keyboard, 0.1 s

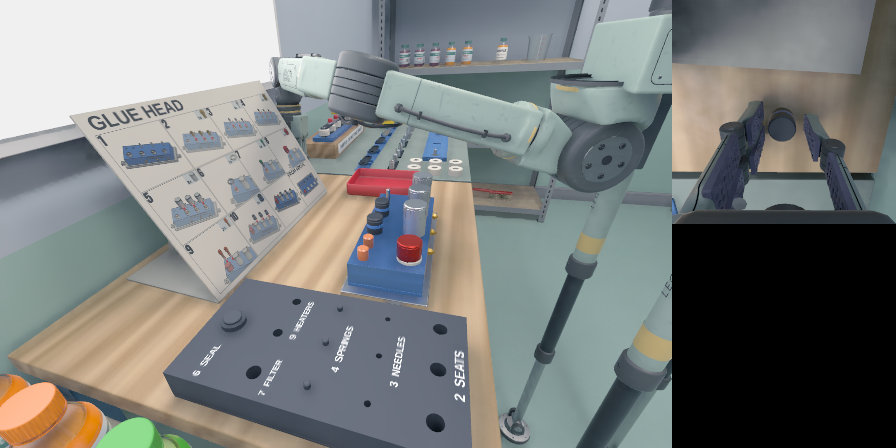R -134 287 833, -3 100 -9, -95 0 31, 39. Base. Camera 277, -3 48 88, 100 6 0

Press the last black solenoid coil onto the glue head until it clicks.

> x24
